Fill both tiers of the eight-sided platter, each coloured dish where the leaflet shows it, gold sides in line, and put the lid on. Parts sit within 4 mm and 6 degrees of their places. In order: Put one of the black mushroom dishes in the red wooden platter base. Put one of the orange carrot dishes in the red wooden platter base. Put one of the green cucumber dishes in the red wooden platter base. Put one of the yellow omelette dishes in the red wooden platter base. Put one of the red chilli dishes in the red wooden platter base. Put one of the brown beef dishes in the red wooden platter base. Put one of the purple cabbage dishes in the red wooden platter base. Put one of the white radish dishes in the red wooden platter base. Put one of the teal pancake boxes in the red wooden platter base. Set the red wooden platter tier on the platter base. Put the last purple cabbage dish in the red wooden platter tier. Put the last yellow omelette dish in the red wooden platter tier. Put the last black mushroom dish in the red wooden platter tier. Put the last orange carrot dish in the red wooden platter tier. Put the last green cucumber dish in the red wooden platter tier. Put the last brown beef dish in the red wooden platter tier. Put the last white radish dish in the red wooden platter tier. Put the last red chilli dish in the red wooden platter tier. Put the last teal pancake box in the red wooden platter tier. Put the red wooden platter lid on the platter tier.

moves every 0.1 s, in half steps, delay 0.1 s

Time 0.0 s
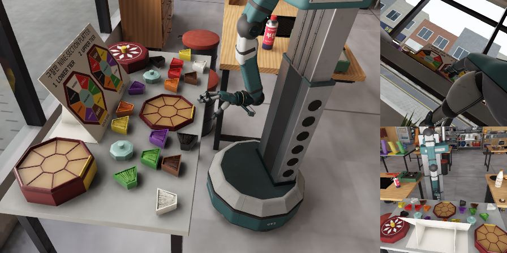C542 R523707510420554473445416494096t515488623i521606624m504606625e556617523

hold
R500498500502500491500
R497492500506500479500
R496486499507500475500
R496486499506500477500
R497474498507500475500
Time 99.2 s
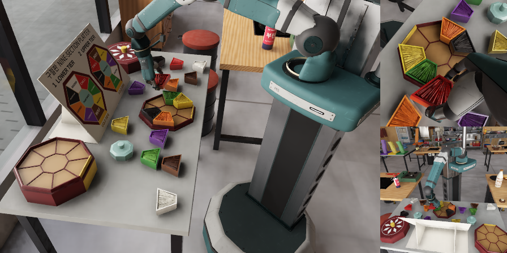C542 R470677517535581547498551414038t515510624i514582625m506545564e514570485

R500496462465426490500
R501498467466436491500
R500502472471448492500
R500510477477458494500
R500516484483472496500
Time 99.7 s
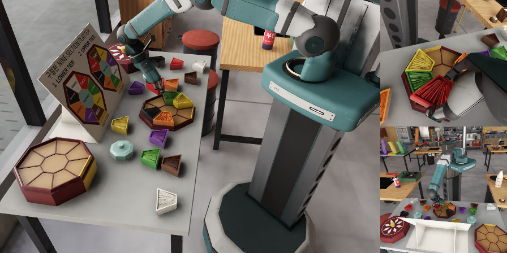C542 R469678508516592537553524418038t515510624i514582625m506545564e511575480

R500516490490484497500
R501512496494492498500
R501506498
hold
hold
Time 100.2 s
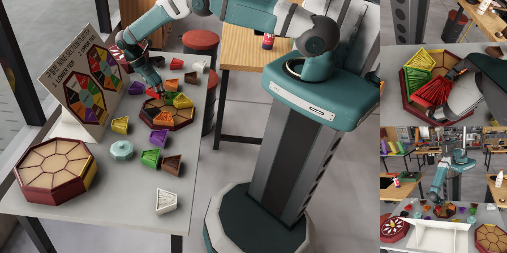C542 R470681506514594531562517423038t515510624i514582625m506545564e510579479

Rt499506500i502493500
R499504502
R497514500500502497500
R497522500501504496500
R497528500
R498530499
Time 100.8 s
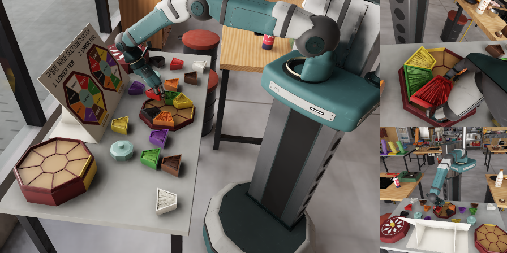C542 R469683506516594531561516423038t514510624i516581626m506545564e510583480

R501530498
R498526499500500500500
R500524500t502507500i500493499
R500518500t501503500i500497500
R500508500500500500500t499500500i501500500
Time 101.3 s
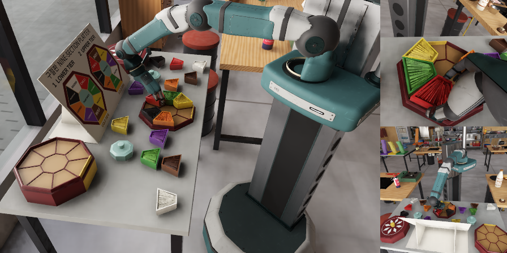C542 R469691506517593532561515422038t514510624i516581626m506545564e509591480

Rt498498500i500502500
Rt499496500i500504500
Rt500494500i500507500m500499502
Rt500496500i499506500m500499505
Rt501498500i499503500m500499507
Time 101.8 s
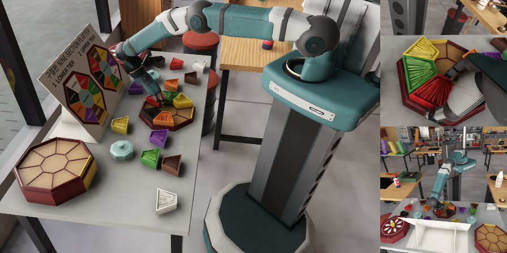C542 R469692506517593532561515422044t514506624i516586626m506544564e509593480

Rm500500506
Rm500500505
hold
hold
R500482500m500500501
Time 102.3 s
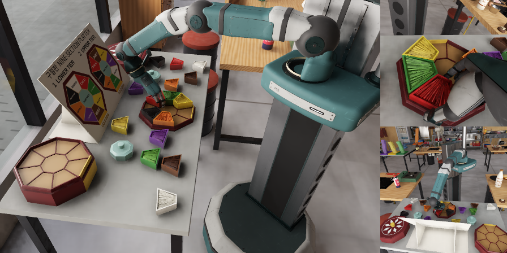C542 R469692506517593532561515422047t515504624i515589626m506543573e509593480

R502462501
R502442507505506504500
R508434516512516507500
R515438530523532513500
R524452544531548519500t500496500i500504500
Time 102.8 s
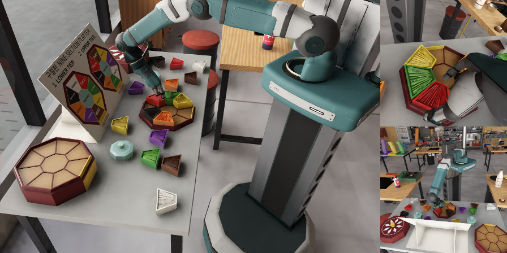C542 R469681507516593534556520420047t515504624i515589626m506543574e510580480

R531472558536562526500
R536492564538572530500i500504500
R542500566537578534500
R543502565534580537500
R544500566530580539500
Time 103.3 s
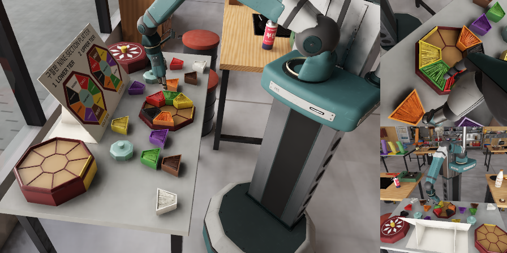C542 R479675524521582553490556418053t515501624i515594626m506543574e523554488

R544500566526580541500
R546500565524582544500
R549498564521582547500
R553500562520580549500
R552504560516576551500
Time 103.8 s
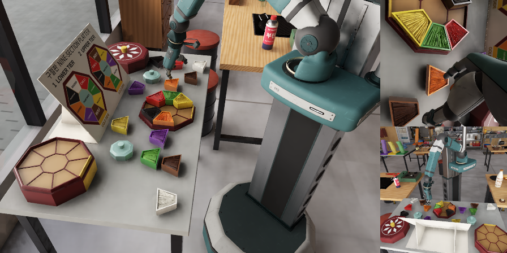C542 R492675542530580552421551467053t515500624i515594626m506543574e535544494

R549518551514566547500
R545528543512554543500
R533532529508536529500
R520530516505520517500
R509518507504508508500
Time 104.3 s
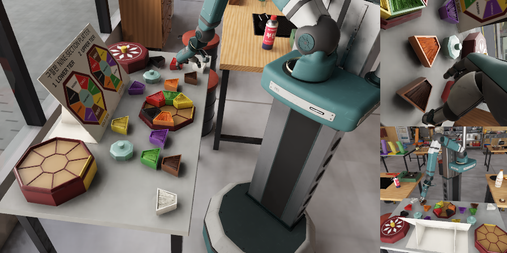C542 R502681552524586545403520515053t515500624i515594626m506543574e540547502

hold
hold
R502500501500500500500
R499504502
R500518500
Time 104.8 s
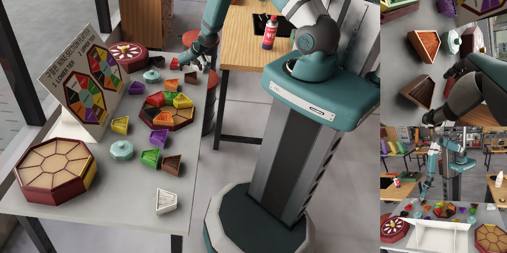C542 R503682553523586546403517517053t515500624i515594626m506543574e540548502

R500534500
R503544500501498498500
R500542500
R500534497
R500522497
